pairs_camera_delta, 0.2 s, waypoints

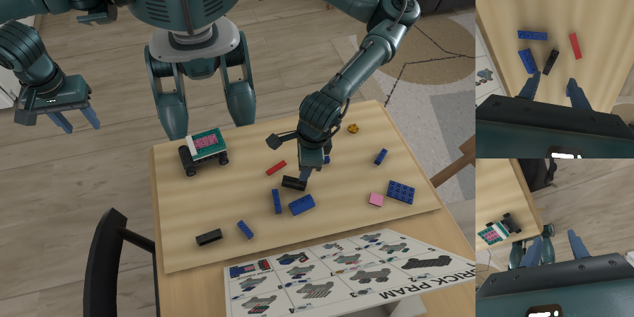R -345 -74 653, 4 51 86, -99 16 -4, 50. L 162 17 733, 4 50 86, 5 -87 50, 54. Base. Camera 752, -4 -50 -86

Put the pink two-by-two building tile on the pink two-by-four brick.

R: position x=+0 y=+0 z=+0 | L: position x=+52 y=+16 z=-2 rotation rx=+0.1 ry=+2.4 rz=+3.4 | base forward=+0 left=+0 turn_left=+0.0
